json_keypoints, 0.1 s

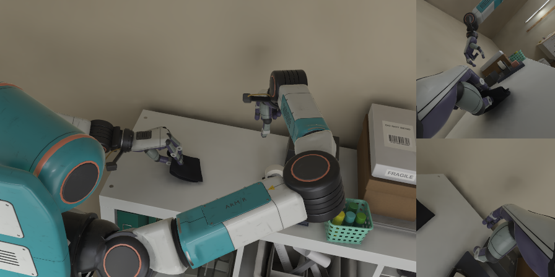R 577 -372 173, 0 0 -100, 97 25 0, 54, tips 15 13 122, 24 82 123, 6 82 123, -9 32 78, -18 32 71. L 519 -168 43, 18 -68 -71, -18 69 -70, 0, tips 16 -38 121, 25 -52 121, 6 -51 122, -8 -28 64, -17 -31 56. Camera -514 -383 1004, 76 10 -64, 20 -98 8
{"right": {"points": [577.4, -372.7, 292.9, 541.4, -381.9, 172.9, 613.2, -363.1, 172.9], "thumb": [14.9, 12.9, 121.9], "index": [23.8, 82.2, 123.2], "middle": [6.3, 82.1, 123.3], "ring": [-8.7, 31.6, 78.2], "little": [-18.3, 32.0, 70.5]}, "left": {"points": [497.8, -86.1, 127.9, 517.6, -160.7, 35.5, 521.2, -174.5, 49.6], "thumb": [15.5, -38.4, 121.4], "index": [25.2, -52.4, 120.5], "middle": [5.8, -51.2, 122.2], "ring": [-8.2, -28.5, 64.3], "little": [-17.1, -31.1, 56.4]}}

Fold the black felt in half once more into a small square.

{"right": {"points": [577.3, -372.9, 292.9, 541.4, -382.1, 172.9, 613.2, -363.4, 172.9], "thumb": [14.6, 13.2, 122.3], "index": [23.7, 82.1, 123.1], "ring": [-8.7, 31.7, 77.3], "little": [-17.9, 32.0, 70.3]}, "left": {"points": [495.3, -76.9, 117.5, 515.1, -151.4, 25.0, 518.8, -165.2, 39.0], "thumb": [22.8, -81.4, 92.1], "index": [15.8, -28.3, 107.5], "middle": [4.0, -29.5, 108.1], "ring": [-8.5, -28.2, 63.5], "little": [-16.2, -30.8, 57.8]}}
